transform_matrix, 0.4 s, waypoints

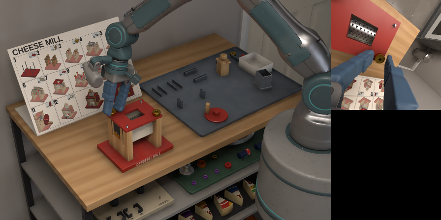R 469 447 163, -6 27 -96, -20 94 28, 31. Base. Camera -759 1073 1165, 67 -46 -59, -56 -83 1
matrix: -0.978 -0.203 -0.058 0.469 -0.211 0.938 0.274 0.447 -0.001 0.280 -0.960 0.163; gripper: 0.031
base: 0.000 0.000 0.000

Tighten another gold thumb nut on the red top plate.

matrix: -0.840 -0.511 -0.181 0.466 -0.542 0.792 0.282 0.443 -0.001 0.335 -0.942 0.163; gripper: 0.027
